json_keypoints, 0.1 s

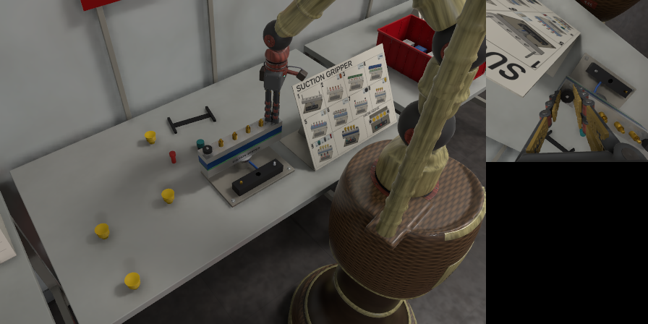R 476 52 171, 0 -1 -100, -47 88 0, 27. Base. Camera -195 831 1018, 50 -48 -72, -70 -72 -1
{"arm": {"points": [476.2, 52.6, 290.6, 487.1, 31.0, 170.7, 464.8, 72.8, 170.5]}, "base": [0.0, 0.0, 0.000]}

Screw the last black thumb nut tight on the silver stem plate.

{"arm": {"points": [476.9, 52.8, 291.1, 476.8, 30.3, 171.3, 477.5, 73.6, 171.0]}, "base": [0.0, -0.2, 0.000]}
